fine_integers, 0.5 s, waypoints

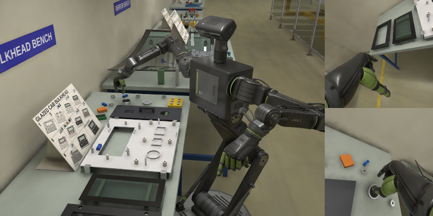R 273 -632 102, 0 1 -100, 41 -91 -1, 19, tips 15 23 124, 15 71 126, 6 43 74, -10 40 66, -21 39 59. L 369 455 197, 1 0 -100, -99 17 -1, 71, tips 15 13 123, 16 -104 124, 6 -43 74, -10 -40 66, -21 -39 60. Base. Camera 1038 1034 846, -49 -75 -43, -83 55 -1
27251,-63237,10229,-30646,-6538,5,1860,1522,2330,12415,1510,7053,12567,646,4327,7411,-998,4028,6626,-2137,3913,5917,36869,45540,19748,-20199,23958,-40,7121,1526,1250,12293,1568,-10418,12428,607,-4324,7393,-979,-4045,6580,-2143,-3876,5955,0,0,0

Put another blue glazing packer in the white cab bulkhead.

20047,-72826,9474,-30995,-4863,-12,1863,1549,2265,12367,1495,7016,12564,637,4319,7376,-1004,4046,6632,-2096,3885,5851,36825,45531,19764,-20195,23956,-34,7129,1533,1252,12305,1569,-10508,12427,608,-4325,7403,-986,-4034,6496,-2123,-3873,5962,1,11,5
